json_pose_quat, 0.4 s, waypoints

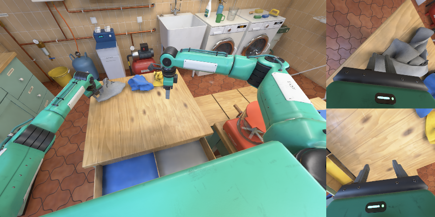R 615 -192 977, 0 0 -100, 94 -34 0, 70. L 840 244 852, 35 4 -94, 57 -81 17, 26. Base. Camera 130 -22 1475, 59 -17 -78, -28 -96 0
{"right": {"position": [0.615, -0.192, 0.977], "rotation": [0.000, -0.819, -0.573, 0.000], "gripper": 0.070}, "left": {"position": [0.840, 0.244, 0.852], "rotation": [0.035, 0.935, 0.309, 0.173], "gripper": 0.026}, "base": [0.000, 0.000, 0.000]}

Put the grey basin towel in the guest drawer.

{"right": {"rotation": [0.000, -0.819, -0.573, -0.001]}, "left": {"position": [0.837, 0.242, 0.842]}}
